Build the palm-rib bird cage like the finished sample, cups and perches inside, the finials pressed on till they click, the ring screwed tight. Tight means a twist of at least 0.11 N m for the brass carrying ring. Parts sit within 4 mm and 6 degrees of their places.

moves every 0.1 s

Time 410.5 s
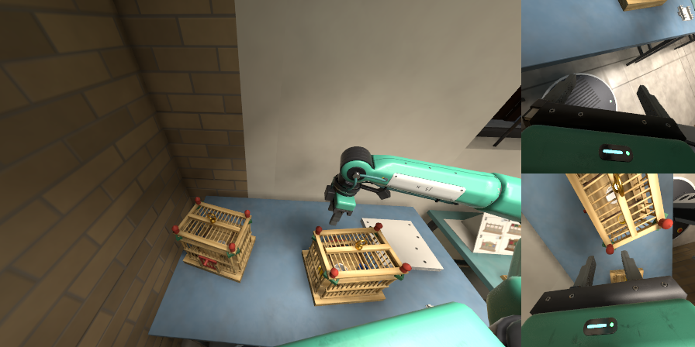C540 R556620331500600500477500403047e641567292 L491683240561569540574469441110e395625152 E490540

done
